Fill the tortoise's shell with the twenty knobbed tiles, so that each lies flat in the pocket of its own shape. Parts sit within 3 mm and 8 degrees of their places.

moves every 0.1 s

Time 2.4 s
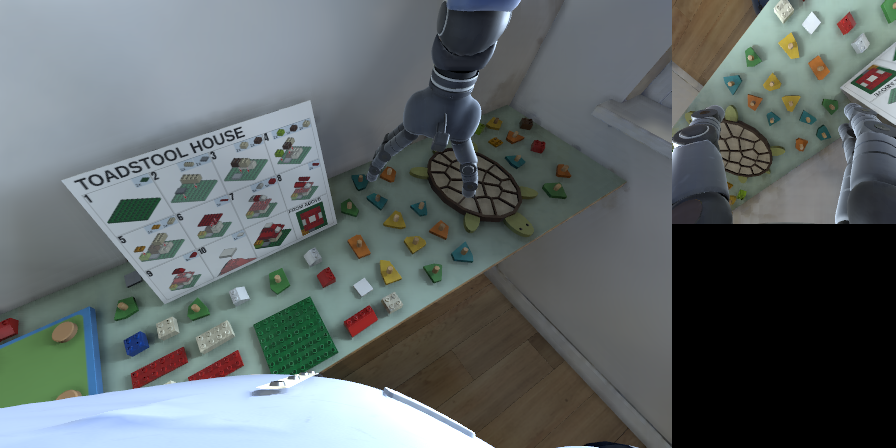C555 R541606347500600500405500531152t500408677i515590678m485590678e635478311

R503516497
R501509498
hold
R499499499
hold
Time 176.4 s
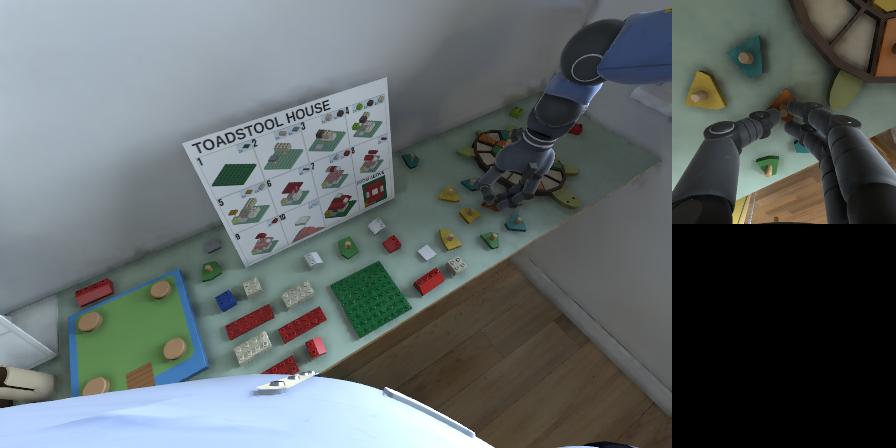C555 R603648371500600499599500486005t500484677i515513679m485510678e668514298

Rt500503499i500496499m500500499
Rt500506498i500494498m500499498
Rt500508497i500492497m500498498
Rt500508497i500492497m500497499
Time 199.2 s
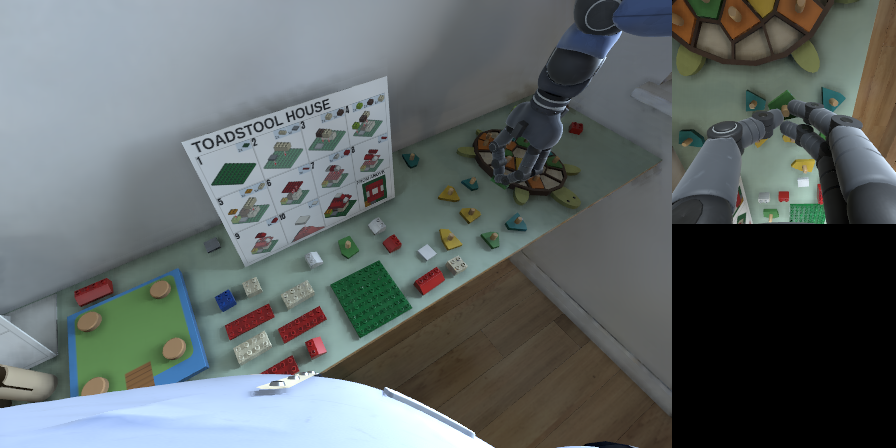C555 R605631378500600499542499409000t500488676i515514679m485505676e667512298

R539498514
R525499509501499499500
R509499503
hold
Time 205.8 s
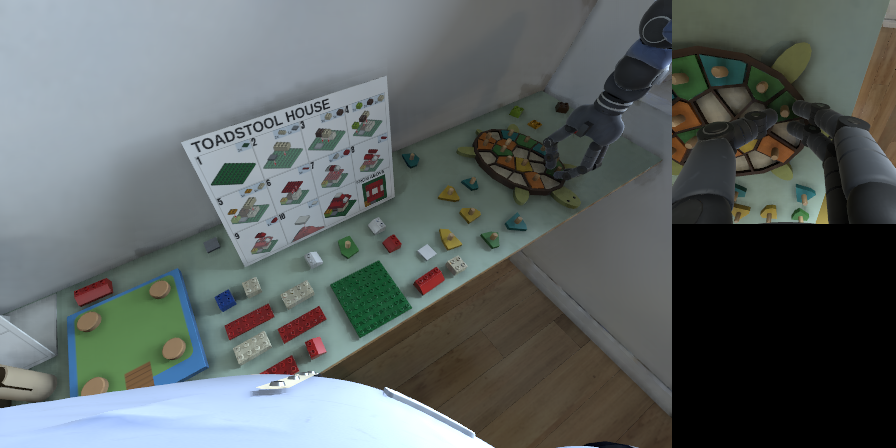C555 R651644395500600499550500413016t500479676i515521678m485516677e672520294

Rt500495501i500504500m500504501
Rt500497500i500501500m500502500
Rt500501500i500499501
Rt500503500m500501500
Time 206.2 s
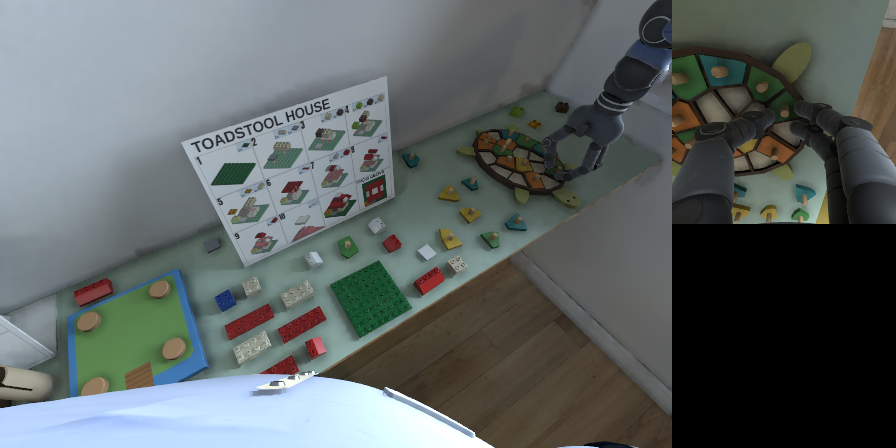C555 R651644395500600499550499413021t500477677i515522678m485519678e672520294

hold
hold
R499494499i500499500
R499489499
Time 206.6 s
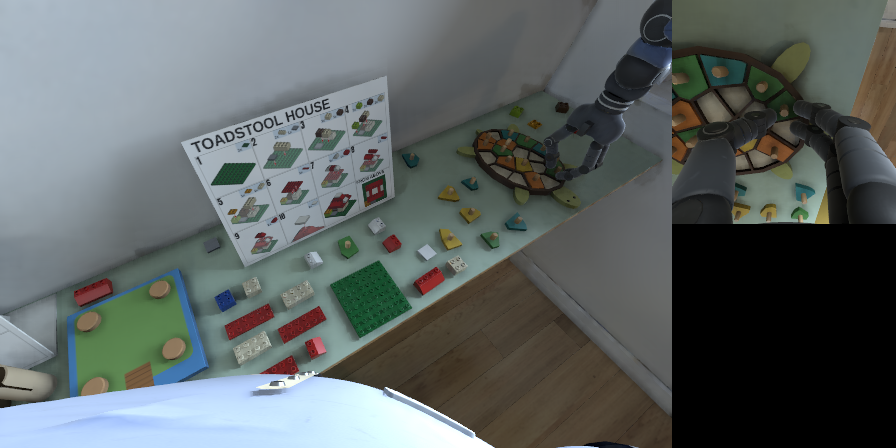C555 R651643395500600499550499413019t500479677i515521678m485519678e672520294

R498482499i500498500
R495477498e498489499
R487475492500499500500
R477477485500497500500
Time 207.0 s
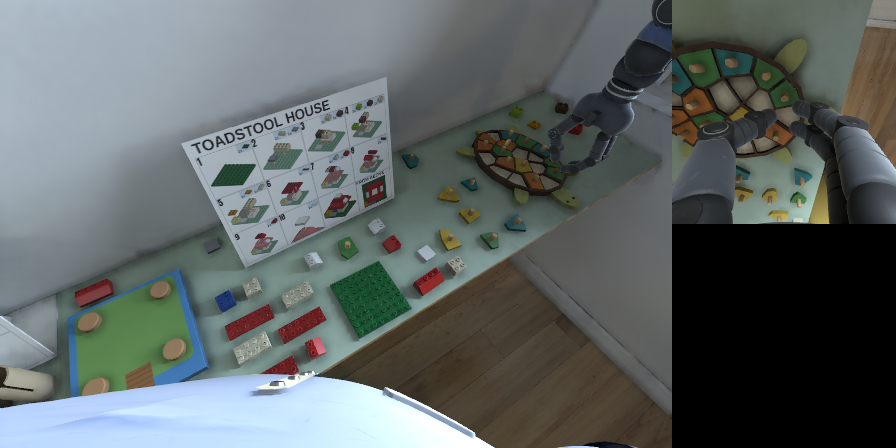C555 R648635392500600500551500414018t500479677i515520678m485519678e672515292

R468485480499497500500
R463493478499497500500
R462499476499497500500
R462500476500496500500
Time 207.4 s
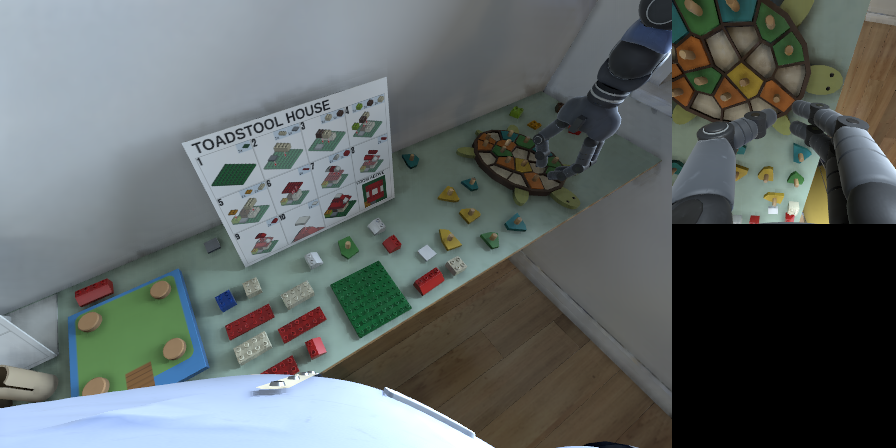C555 R633632383501600499555499416018t500479677i515520678m485519678e674513289

R462499476500496501500e501498498
R462499476499496501500
R461499476499496501500
R461501476499496500500
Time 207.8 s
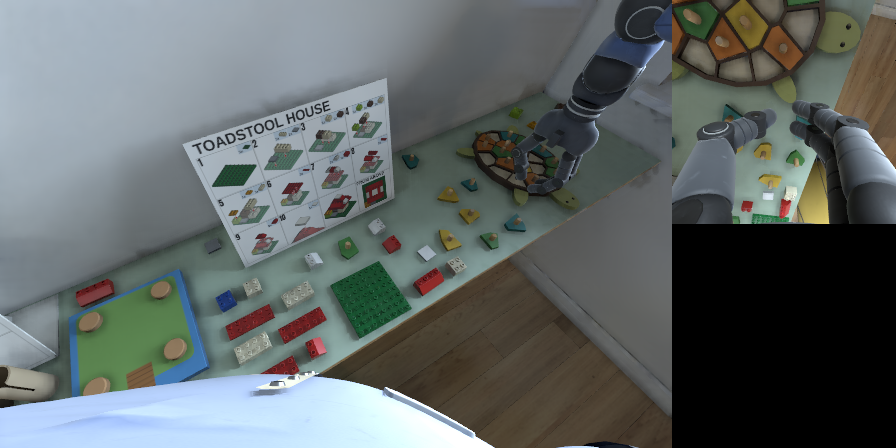C555 R617633373500600499560499420018t500479677i515520678m485519678e674512288

R462500476500496500500
R462499476500496501500
R461499475499496501500e495498505
R461499476499496501500
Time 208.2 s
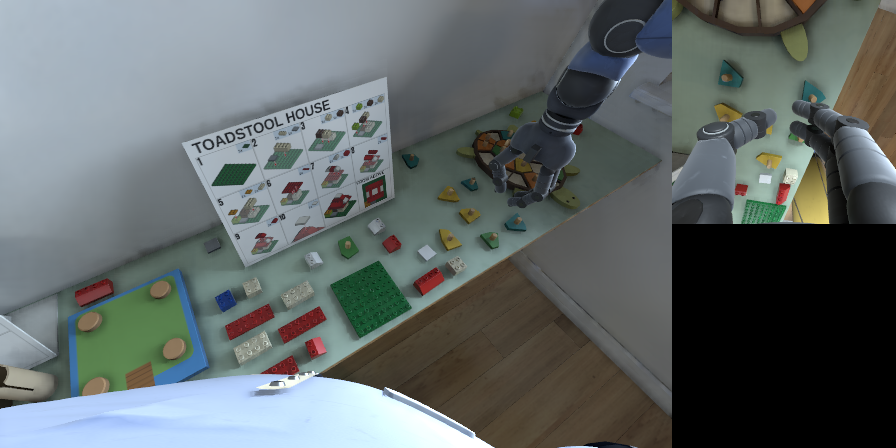C555 R600633363501600499565499424018t500479677i515520678m485519678e672510291

R461498477499496500500
R462498477500496500500
R462499476500496501500e492497512
R462499476499496501500
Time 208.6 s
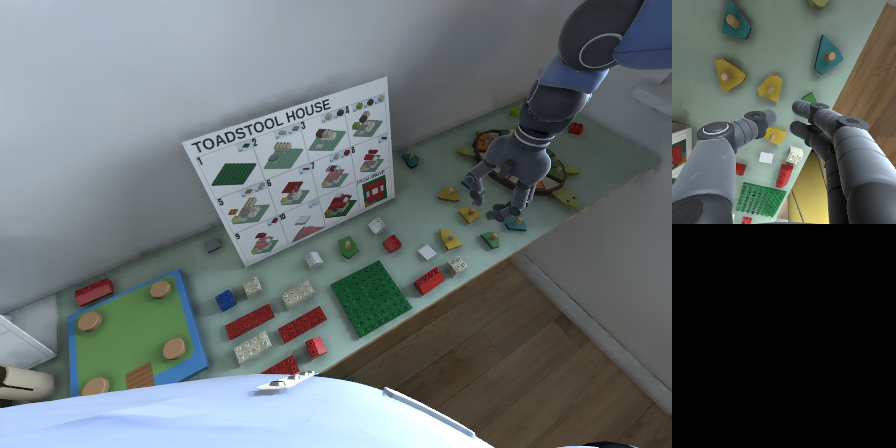C555 R584633353501600500569499428018t500479677i515520678m485519678e668509296

R462499476499497501500
R463501477499497501500
R469505480500497501500
R476509485e490503514
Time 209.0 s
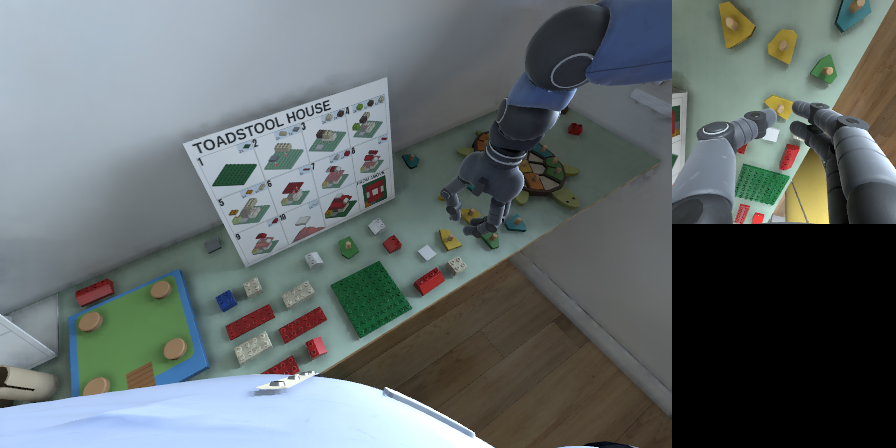C555 R570635344500600500572500431018t500479677i515520678m485519678e662508304

R485511490499499500500
R492511495
R496509497
R498506498
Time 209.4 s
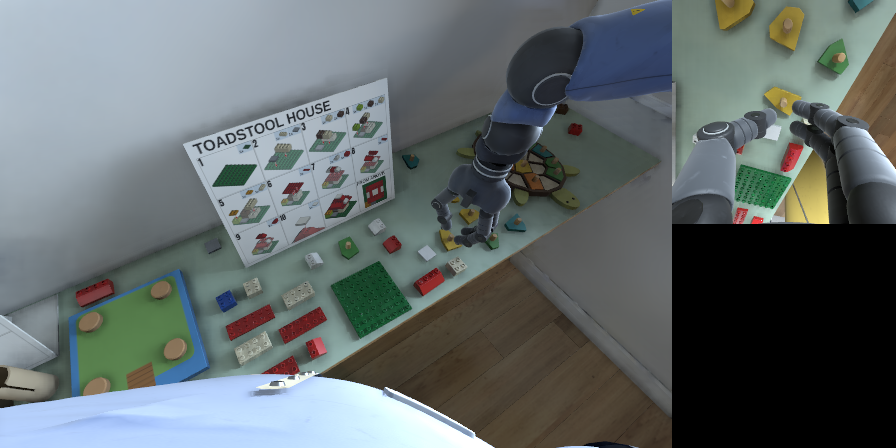C555 R568640342500600499573499431018t500479677i515520678m485519678e659510308

R499504499
R499503500
hold
hold
hold
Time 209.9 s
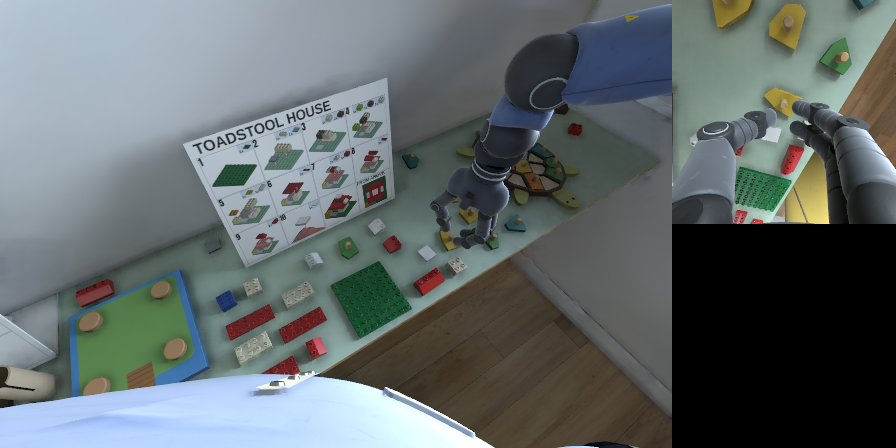C555 R568641343500600499573499431018t500479677i515520678m485519678e659512309

R499502499
R499505500
R499508500
R499509500
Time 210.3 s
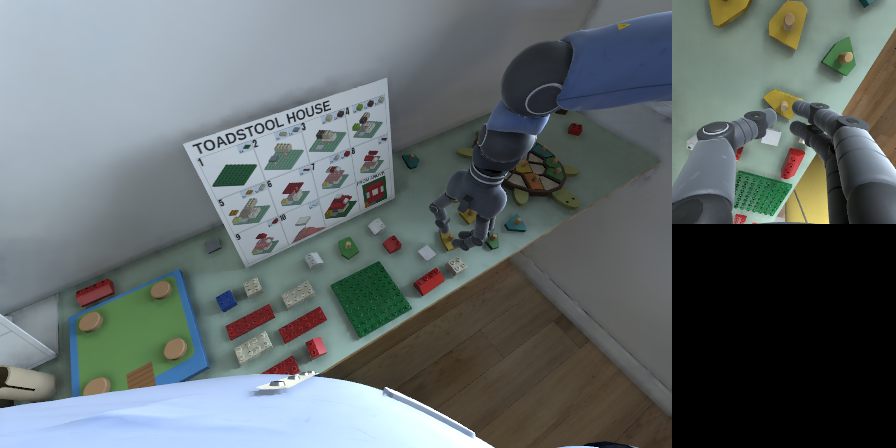C555 R568644343500600499573499431018t500479677i515520678m485519678e659513310

R499509500
R499507500
R499505499
R499503499
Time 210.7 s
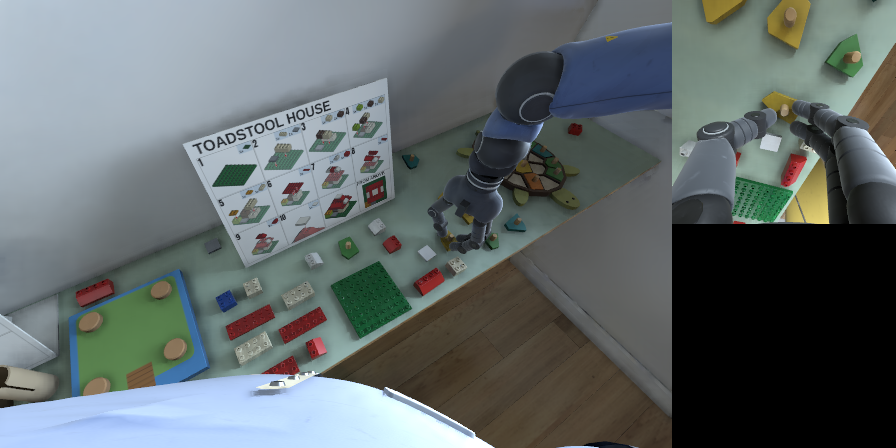C555 R568648343500600499573499431018t500479677i515520678m485519678e659516311

R499501499
hold
Rt500504500i500495500m500497500
Rt500505500m500496500
Rt500505500i500494500m500496500
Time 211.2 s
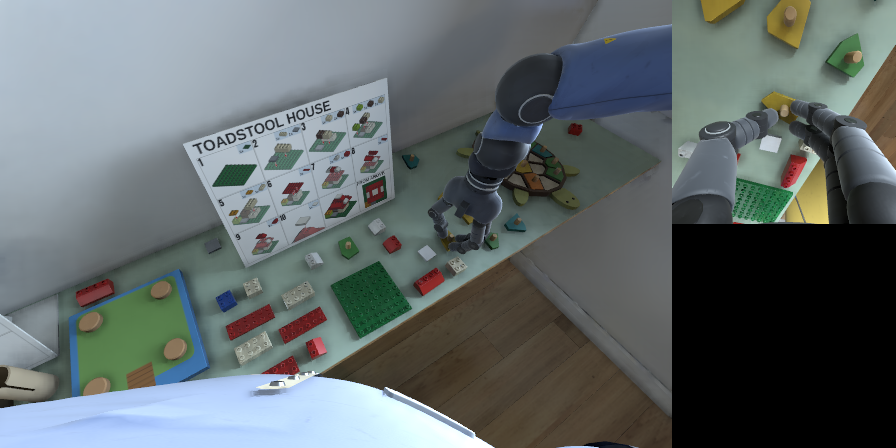C555 R568648343500600499573499431012t500482677i515517678m485517678e659517311

Rt500505500i500494500m500496500
Rt500505500i500494500m500496500
Rt500501500i500499500m500496501
Ri500500499m500496500
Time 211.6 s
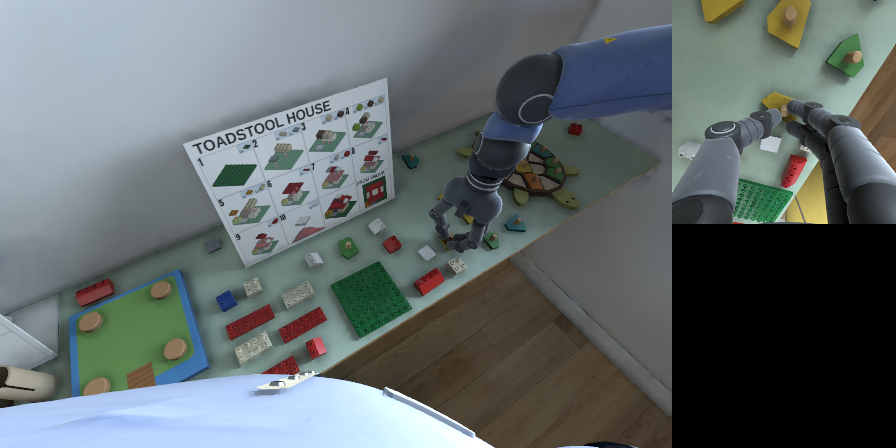C555 R568648343500600499573499431005t500485677i515513679m485513678e659517311

Rm500495500
Rt500503499i500496499m500499499
Rt500506498i500493498m500498499
Rt500509497i500491497m500497498
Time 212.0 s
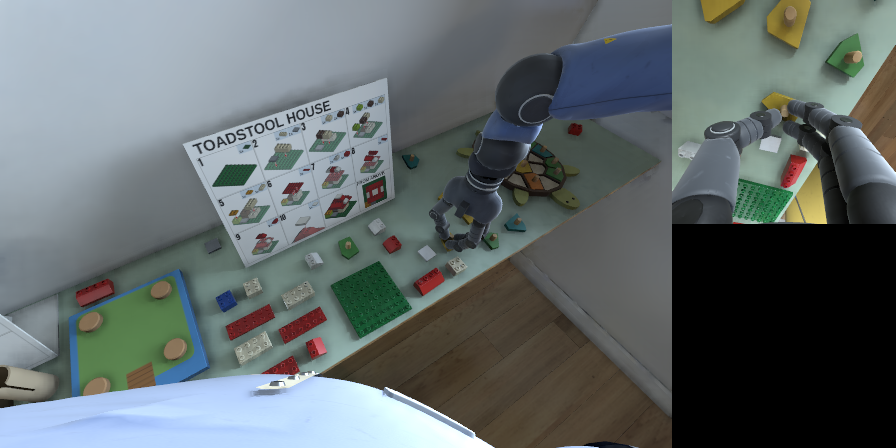C555 R568648343500600499573499431003t500486677i515513679m485509678e659517311

Rm500496498
Rt500508497i500491497
Rt500507497
hold
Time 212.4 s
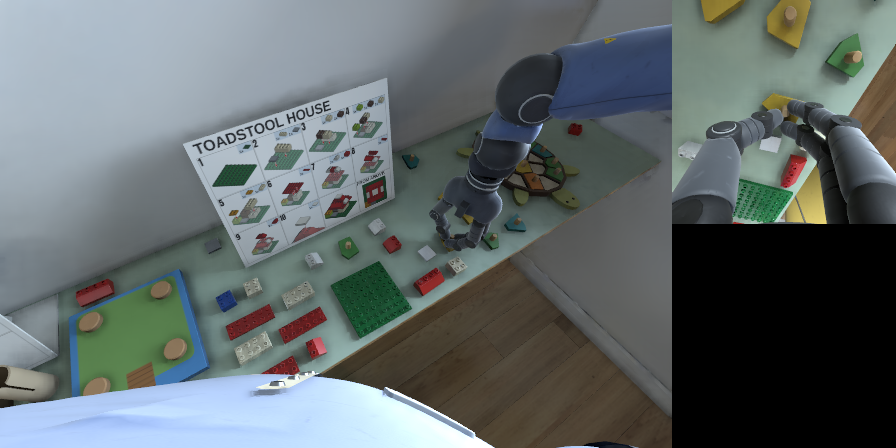C555 R568648343500600499573499431000t500487676i515513679m485506676e659517311

hold
R499495499
R499489499
R499483499
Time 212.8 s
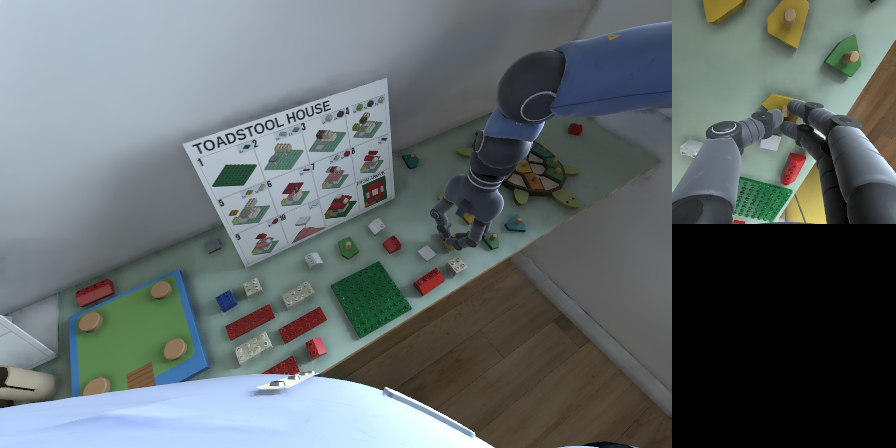C555 R568646343500600499573499431000t500488676i515513679m485506676e659516310

R499478501501499500500e503486490
R502473505500498500500
R508470511500497500500
R516477520500496500500
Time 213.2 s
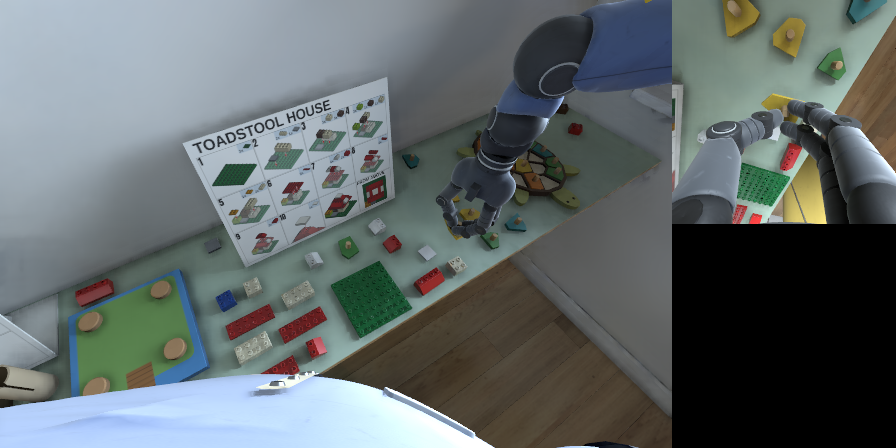C555 R569635345500600499574500433000t500488676i515514679m485506676e661508306

R524487528500496500500e509497486
R527496531499496500500
R527498532500495500500
R527499532501494499500e505503495
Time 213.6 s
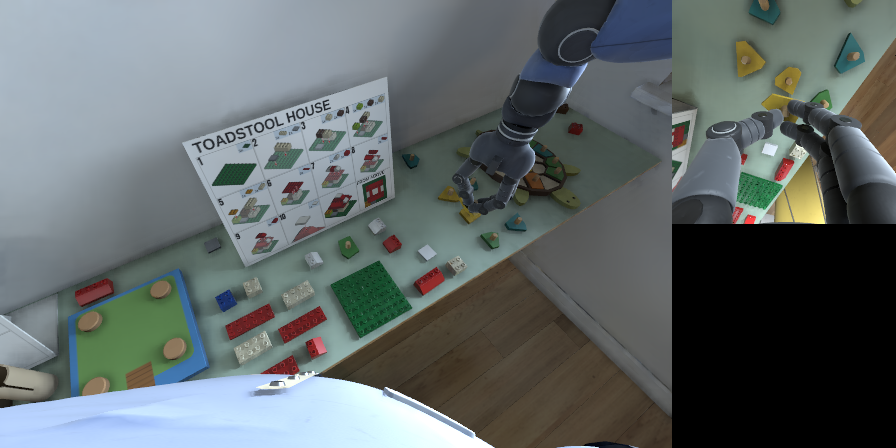C555 R581632358499600498579500439000t500488676i515514679m485506676e664508301

R527498532501494499500
R526498531501495499500
R527498531501495500500e501502500
R527498531501495500500
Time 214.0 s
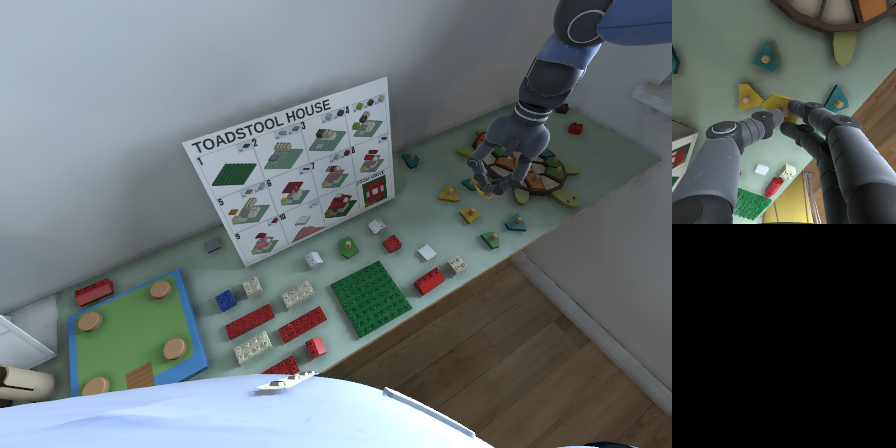C555 R593632372499600498584500445000t500488676i515514679m485506676e664508300

R527498532501494499500
R527499532501494499500t500506498i500489496
R527499532501495499500
R527500531501496499500e494502508
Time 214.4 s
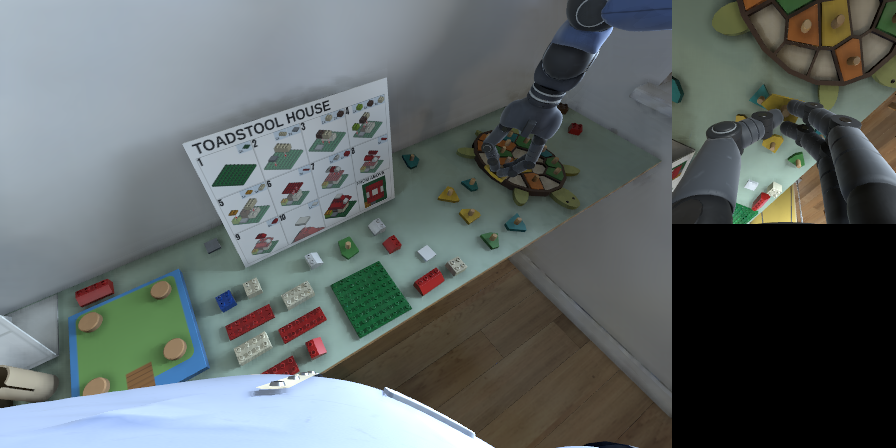C555 R605632386500600499588500452000t500488677i515513679m485506676e663509302

R525502530500496499500
R519508524501497499500
R513515515501498500500
R507516506
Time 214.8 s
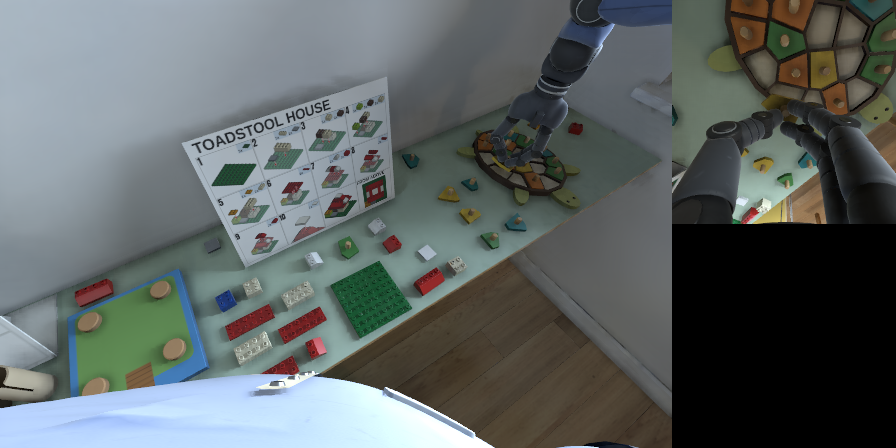C555 R614636396500600498590500456000t500488677i515513679m485506676e661511306

R502512502501499499500
R499509500
R498506500
R499503499
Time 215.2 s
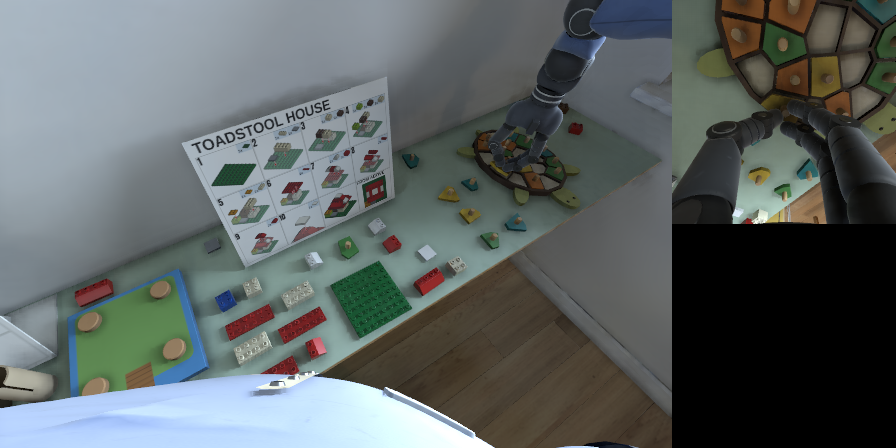C555 R615641397500600499590499457000t500488677i515513679m485506676e661514307

R499502499
hold
hold
hold
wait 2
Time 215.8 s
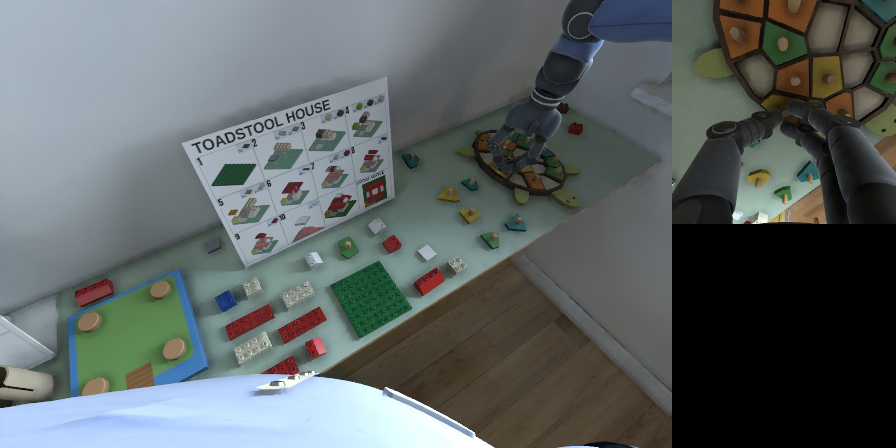C555 R615642397500600499590499457000t500488677i515513679m485506676e661514307

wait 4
R499498499500500498500
R499499499500499497500
R499499500499499497500
R499499500499499498500
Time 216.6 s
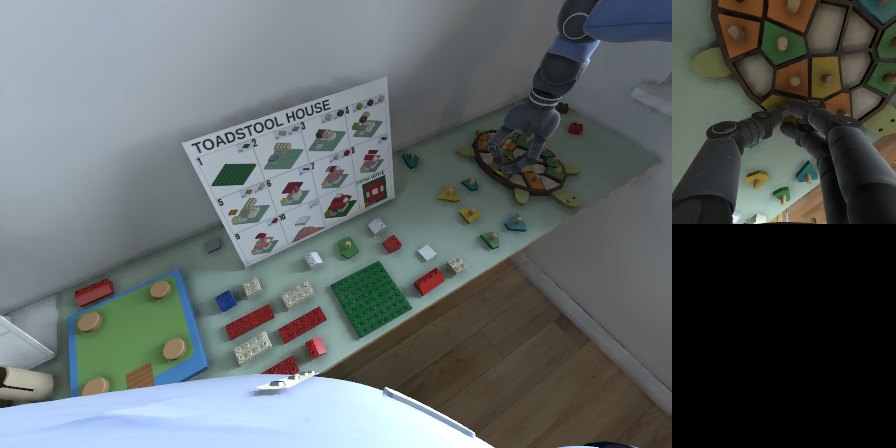C555 R615642397503600498591496458000t500488677i515513679m485506676e659514309

R499499500
hold
R499500499
hold
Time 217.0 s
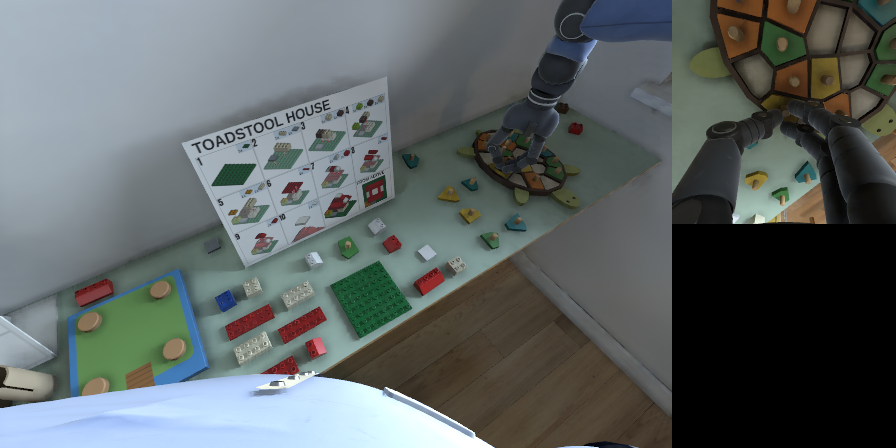C555 R615643397504600498591496459000t500488677i515513679m485506676e659514310

R499500499
R499500500
R499500499
R499500499
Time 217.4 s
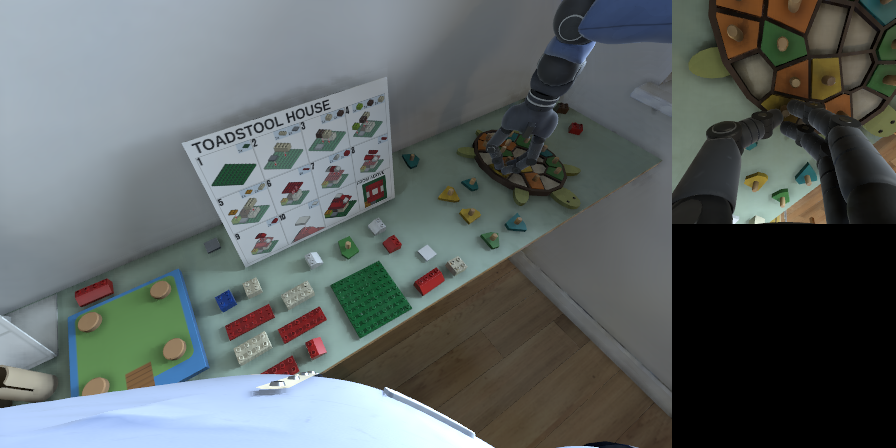C555 R615643397504600498591496459000t500488677i515513679m485506676e659514310

R499500499
R499500499
R499500500
R499500500
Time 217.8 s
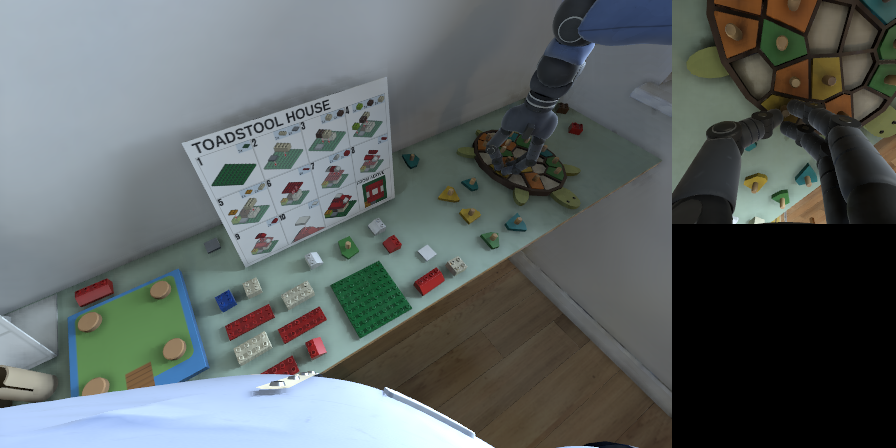C555 R615644397504600498591496459000t500488677i515513679m485506676e659514310

R499500499
R499500499
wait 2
R499500499t500503499i500494498
Rt500501500i500499500
Rt500499500i500501500m500502500
Rt500497500i500503500m500503500
Rt500495500i500503499m500505500
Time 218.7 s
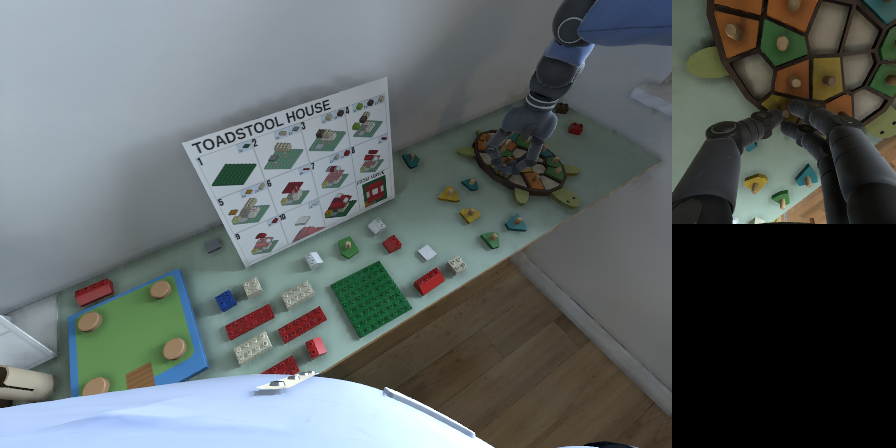C555 R615644397504600498591496459001t500487676i515515679m485507676e659515310

Rt500492500i500506499m500509501
Rt500491501m500509502
Rt500491501i500503500m500508502
Rt500492501
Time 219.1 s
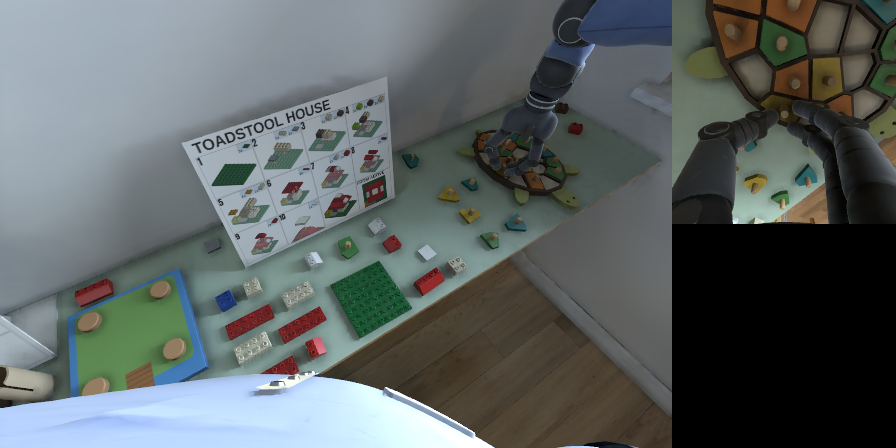C555 R615644397504600498591496459015t500480676i515520678m485516677e659515310

Ri500499500m500503501
hold
Rt500499500i500498499m500500499
Rt500504499i500496498m500497499
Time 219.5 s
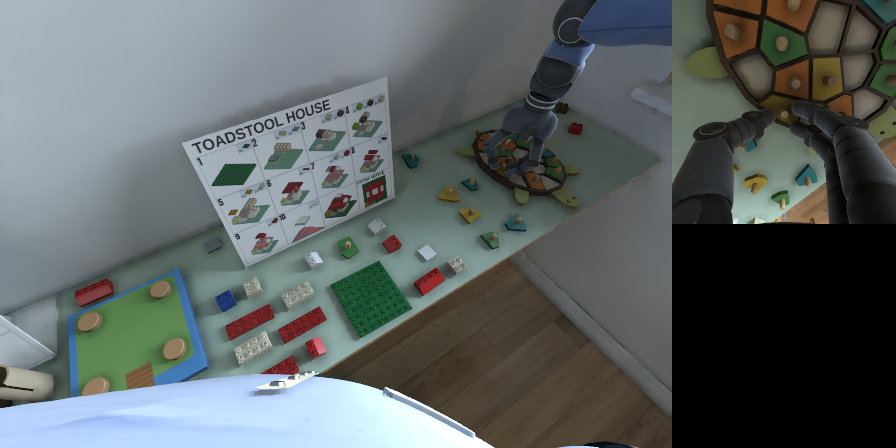C555 R615644397504600498591496459019t500477676i515519678m485518677e659515310

Rt500508498i500494498m500495498
hold
R499497499
R499492499t500501500i500499500m500500501
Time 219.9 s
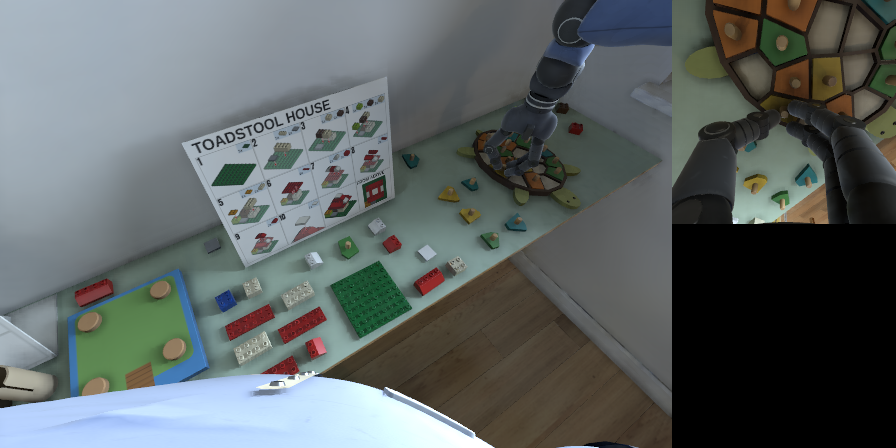C555 R615644397504600498591496459007t500484674i515514676m485514676e659515310

R498486499t500495503i500505502m500505502e499493498
R498480498501499500500
R498477492500498500500t500496502m500504501
R498476480500495500500
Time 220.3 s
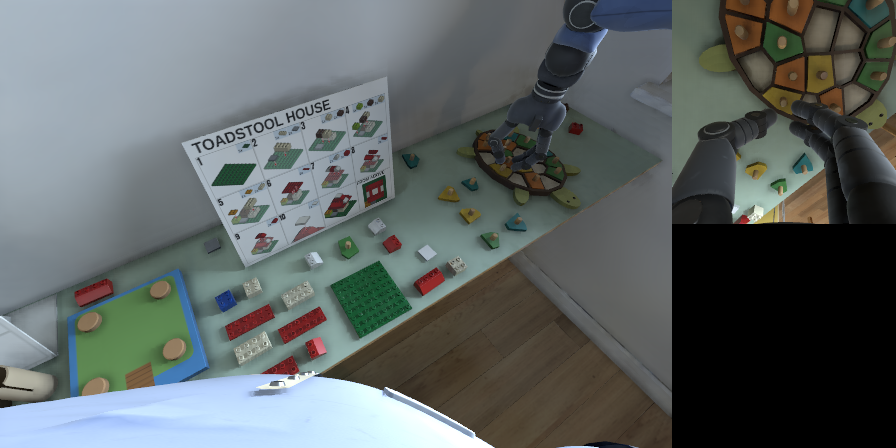C555 R615636395504600499592496461017t500479677i515519678m485519678e660510307

R498480469500493501500i500501500
R498489460500491501500
R497497456499490501500e519499472
R496500456499489501500
